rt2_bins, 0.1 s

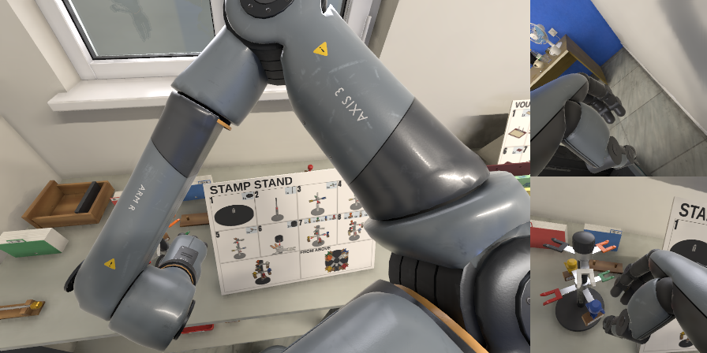R 383 28 153, 26 28 -92, 73 -69 0, 27, tips 17 25 124, 25 68 124, 6 68 125, -13 40 66. L 378 445 262, 0 0 -100, 91 -42 0, 42, tips 16 -18 123, 26 -76 124, 6 -76 124, -13 -40 67. Base. Camera 120 -40 624, 61 -35 -72, -49 -87 0

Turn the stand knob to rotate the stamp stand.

0 128 128 129 128 128 127 182 128 127 128 128 129 128 128 129 128 128 128 128 128 128 128 128 128 128 144 128 128 128 128 128 128 128 128 128 128 128 128 128 128 128
